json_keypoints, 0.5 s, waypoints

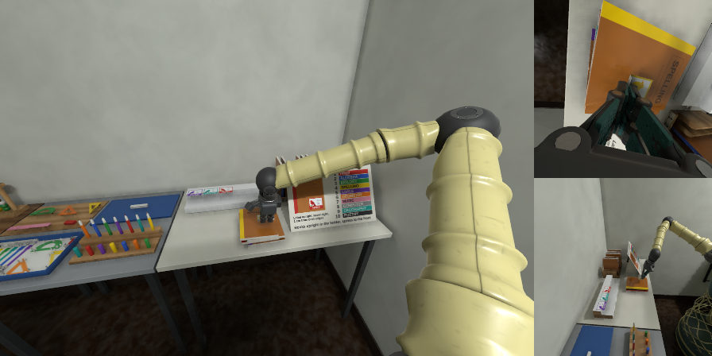R 660 -336 98, 31 -12 -94, 88 -34 33, 0. Base. Head -29 28. Camera 130 -45 607, 77 -43 -47, -48 -88 0
{"arm": {"points": [623.3, -320.9, 211.0, 651.0, -332.2, 94.3, 668.9, -339.1, 101.0]}, "base": [0.0, 0.0, 0.000], "head": [-0.505, 0.490]}

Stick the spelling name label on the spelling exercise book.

{"arm": {"points": [635.8, -326.3, 192.5, 636.0, -326.6, 72.0, 654.6, -333.8, 73.7]}, "base": [0.1, 0.0, 0.001]}
